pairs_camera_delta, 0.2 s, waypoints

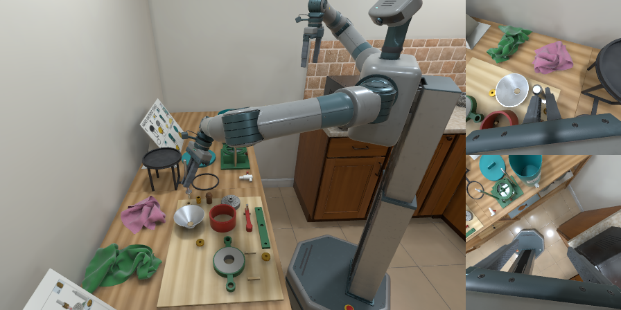R 394 -476 1302, 1 86 51, 63 -40 66, 128. L -197 117 1056, -41 89 22, -53 -42 73, 11. Base. Camera 771, -1 -86 -51

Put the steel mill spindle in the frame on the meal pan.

R: position x=+0 y=+0 z=+0 | L: position x=+20 y=-51 z=+24 rotation rx=-0.2 ry=+0.0 rz=-0.1 grip=-11 | base forward=+0 left=+0 turn_left=+0.0
